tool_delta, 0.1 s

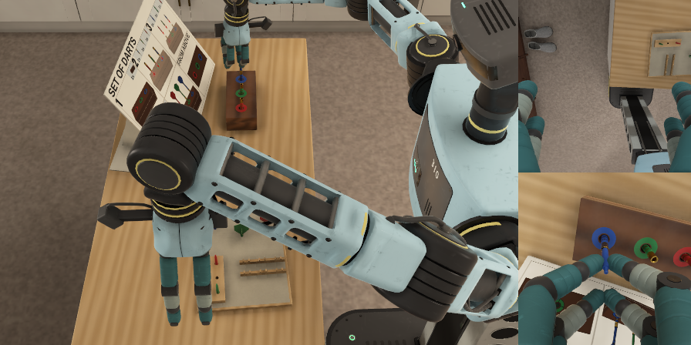R -76 1077 1253, -8 100 -1, 26 1 -97, 1, tips 18 -8 131, 19 10 131, -19 5 131, -19 -7 131. L -90 669 396, 0 100 0, -3 0 100, 112, tips 19 66 131, 19 -66 131, -19 -66 131, -19 66 131. Base. Camera 1194, -1 78 63, 100 1 0

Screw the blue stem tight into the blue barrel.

R503489501506501573499t500504498i500494498m500494497r500507497 L500500500500500500500 B500500500
